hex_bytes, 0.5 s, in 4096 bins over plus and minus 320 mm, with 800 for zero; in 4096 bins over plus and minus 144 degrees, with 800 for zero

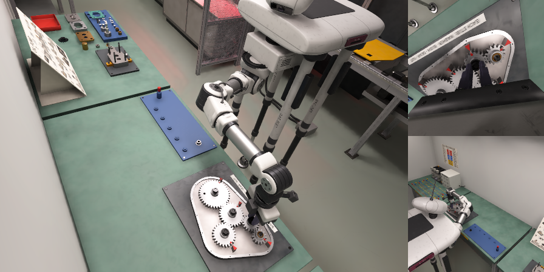R 260 764 383, 1 100 0, 33 0 -95, 16. Base. Camera 832, 9 72 69, 99 -13 0

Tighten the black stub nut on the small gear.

7FC8017FD7FD7FFB10B75800800800
